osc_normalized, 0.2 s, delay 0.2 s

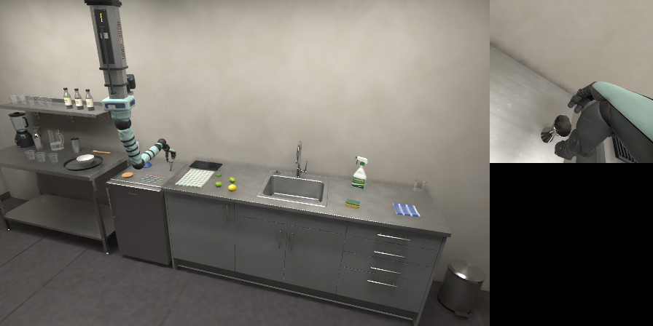R 481 -206 58, 0 0 -100, 91 -42 0, 65, tips 15 7 125, 24 87 126, 5 86 125, -11 40 66, -27 38 60. Base. Camera -2178 -853 1172, 92 -2 -40, -2 -100 1

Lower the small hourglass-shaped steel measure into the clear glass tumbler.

[0.002, -0.004, -0.059, 0.000, 0.000, 0.000, -0.19, -0.003, -0.010, -0.006, -0.002, -0.003, 0.000, 0.000, 0.014, 0.000, -0.001, -0.007, -0.002, -0.001, -0.002, -0.004, 0.000, 0.000, 0.000]
